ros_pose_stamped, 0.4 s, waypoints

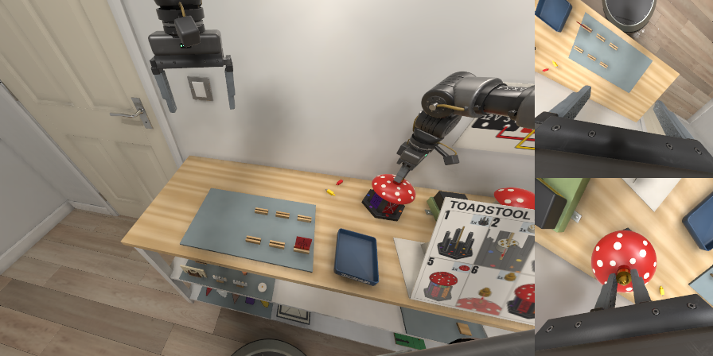R 559 -525 160, 0 0 -100, -54 84 0, 25. L 549 71 452, 0 0 -100, 0 100 0, 110. Base. Camera 132 -11 629, 71 -9 -70, -13 -99 0
right_pose: {position: {x: 0.5595, y: -0.5247, z: 0.1599}, orientation: {x: -0.280, y: 0.960, z: -0.001, w: 0.001}}
right_gripper: {position: 0.0249}
left_pose: {position: {x: 0.5493, y: 0.0708, z: 0.4519}, orientation: {x: 0.000, y: -1.000, z: 0.000, w: 0.000}}
left_gripper: {position: 0.1100}
base: {forward: 0.0000, left: 0.0000, turn_left: 0.000}

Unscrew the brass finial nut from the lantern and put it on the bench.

right_pose: {position: {x: 0.5587, y: -0.5248, z: 0.1614}, orientation: {x: -0.656, y: 0.755, z: 0.000, w: 0.001}}
right_gripper: {position: 0.0000}
left_pose: {position: {x: 0.5488, y: 0.0712, z: 0.4520}, orientation: {x: 0.000, y: -1.000, z: 0.000, w: 0.000}}
